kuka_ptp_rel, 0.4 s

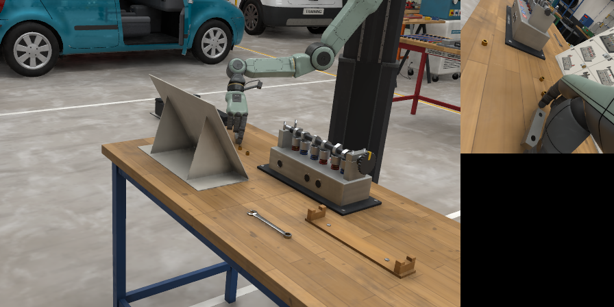R joints 65 27 59 37 -82 -85, 429 -450 883, 0 0 -100, 96 28 0, 64, tips 19 0 149, 19 113 150, 8 53 90, -13 48 79. Torso joints 801. Base. Camera 2388 -58 1549, -92 -20 -35, -23 97 7

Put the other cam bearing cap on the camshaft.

PTP_REL {A1 -0.31, A2 1.02, A3 -2.31, A4 0.11, A5 1.22, A6 -0.55}
GRIP(58.0)
SET_thumb({thumb_x 0.0, thumb_y 4.0, thumb_z 0.0})
SET_index({index_x -0.1, index_y -3.6, index_z 0.0})
